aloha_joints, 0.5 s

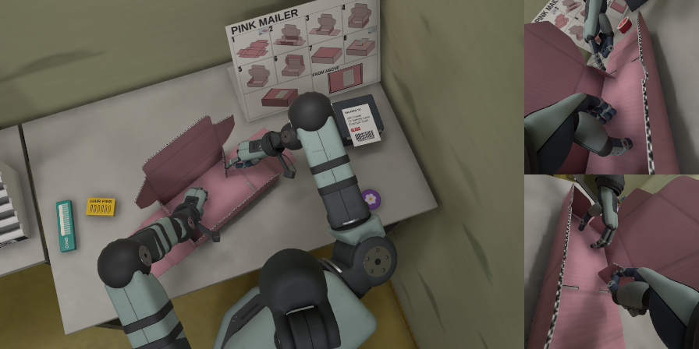R joints 118 15 -24 109 -57 7 -70, 464 -235 834, 9 11 -99, 65 75 14, 0, tips 27 66 80, 24 92 102, 4 34 54, -9 32 50. L joints 117 -12 26 103 -2 18 -33, 453 -62 815, 0 -1 -100, -64 77 -1, 45, tips 13 -11 104, 18 -68 105, 4 -68 105, -10 -69 102. Torso joints 714. Base. Camera 75 55 2143, 24 -22 -95, -66 -75 0
[2.042, -0.203, 0.451, 1.797, -0.033, 0.308, -0.578, 0.55, 0.013, -0.011, 0.104, 0.018, -0.068, 0.105, 0.004, -0.068, 0.105, -0.010, -0.069, 0.102, 2.058, 0.264, -0.421, 1.894, -0.996, 0.116, -1.224, 0.00, 0.027, 0.066, 0.080, 0.024, 0.092, 0.102, 0.004, 0.034, 0.054, -0.009, 0.032, 0.050, 0.714, 0.000, 0.000, 0.000]

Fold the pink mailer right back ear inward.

[2.013, -0.204, 0.440, 1.788, -0.048, 0.338, -0.595, 0.37, 0.014, -0.024, 0.103, 0.018, -0.067, 0.105, 0.003, -0.068, 0.105, -0.010, -0.068, 0.102, 1.981, 0.461, -0.504, 1.662, -1.177, -0.172, -1.352, 0.00, 0.027, 0.066, 0.080, 0.024, 0.093, 0.101, 0.004, 0.034, 0.054, -0.009, 0.031, 0.050, 0.713, 0.000, 0.000, 0.000]
